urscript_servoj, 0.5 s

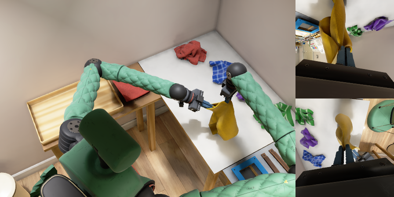R joints 98 40 -87 107 98 -96 160, 739 -111 342, 0 0 -100, -100 4 0, 7. L joints 67 43 -78 122 -134 40 17, 729 -33 211, 49 -71 -51, 87 44 22, 3. Torso joints 692. Base. Camera -148 -445 1620, 40 41 -82, 67 -74 -4
servoj([1.7059, 0.6894, -1.5197, 1.8673, 1.7064, -1.6672, 2.7949]) # right
rq_move(238) # right
servoj([1.1720, 0.7584, -1.3553, 2.1218, -2.3315, 0.7067, 0.2913]) # left
rq_move(248) # left
set_torso([0.692])
set_base([0.000, 0.000, 0.0000])

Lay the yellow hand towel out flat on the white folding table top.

servoj([1.7076, 0.6890, -1.5189, 1.8666, 1.7078, -1.6695, 2.7950]) # right
rq_move(237) # right
servoj([1.1606, 0.7949, -1.3792, 2.1133, -2.3324, 0.6603, 0.2708]) # left
rq_move(252) # left
set_torso([0.690])
set_base([0.000, 0.000, -0.0002])
